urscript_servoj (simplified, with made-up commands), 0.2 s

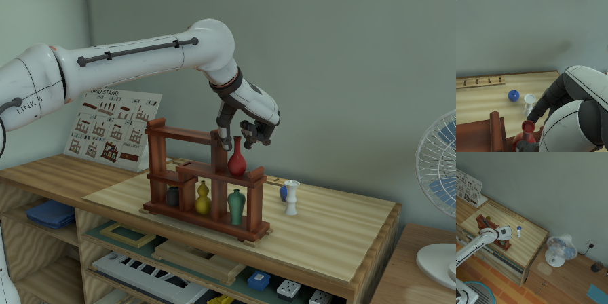R joints 12 -7 90 -9 63 10, 632 -45 236, 23 37 -90, 84 -54 0, 16, tips 21 40 176, 22 93 178, 9 62 105, -14 57 94, -31 55 85. Torso joints 256. Base. Camera -153 -505 475, 82 51 -28, 53 -85 0
servoj([0.2146, -0.1227, 1.5690, -0.1490, 1.1005, 0.1698])
rq_move(224)
set_thumb([0.021, 0.040, 0.176])
set_index([0.022, 0.093, 0.178])
set_middle([0.009, 0.062, 0.105])
set_ring([-0.014, 0.057, 0.094])
set_little([-0.031, 0.055, 0.085])
set_torso([0.256])
set_base([0.000, 0.000, 0.0000])

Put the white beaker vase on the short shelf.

servoj([0.2476, -0.1332, 1.5706, -0.1281, 1.1169, 0.1271])
set_thumb([0.022, 0.040, 0.176])
set_index([0.021, 0.093, 0.178])
set_middle([0.009, 0.062, 0.106])
set_ring([-0.014, 0.057, 0.093])
set_little([-0.030, 0.055, 0.084])
